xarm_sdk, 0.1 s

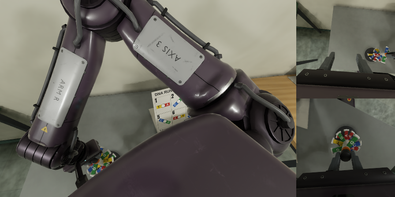R 298 94 246, 0 -1 -100, 5 100 -1, 28. L 412 358 439, 40 -23 -89, -50 -87 0, 60. Base. Head -38 56. Camera 110 -40 786, 44 -35 -83, -62 -79 0
right.set_servo_cartesian([297.8, 93.9, 245.5, -179.7, 0.0, 177.2])
right.set_gripper_position(219)
left.set_servo_cartesian([411.6, 358.5, 438.8, -180.0, -27.1, -29.8])
left.set_gripper_position(460)
base.move(0.0, 0.0, 0.0)
head.move(-38.0, 56.1)

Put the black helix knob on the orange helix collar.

right.set_servo_cartesian([297.7, 93.4, 243.1, -179.6, 0.0, 177.2])
right.set_gripper_position(0)
left.set_servo_cartesian([411.7, 358.5, 438.6, -179.9, -27.1, -29.8])
